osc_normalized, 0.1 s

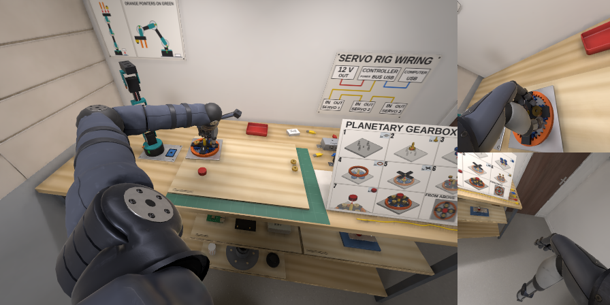R 388 -434 268, 0 0 -100, 100 0 0, 96, tips 15 -12 123, 21 106 124, 4 106 125, -13 107 122, -28 104 102. L 451 632 57, 1 0 -100, -35 -94 0, 15, tips 15 -25 124, 15 -69 125, 7 -43 73, -10 -40 66, -21 -39 59. Base. Head 52 40. Camera 103 67 546, 47 60 -64, 79 -62 0

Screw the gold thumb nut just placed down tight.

[0.000, 0.000, 0.000, 0.000, 0.000, 0.000, -1.00, 0.000, 0.000, 0.000, 0.000, 0.000, 0.000, 0.000, 0.000, 0.000, 0.000, 0.000, 0.000, 0.000, 0.000, 0.000, 0.000, 0.000, 0.000, 0.005, 0.000, 0.018, 0.67, 0.000, 0.000, 0.000, 0.000, 0.000, 0.000, 0.000, 0.000, 0.000, 0.000, 0.000, 0.000, 0.000, 0.000, 0.000, 0.000, 0.000, 0.000, 0.000, 0.000]
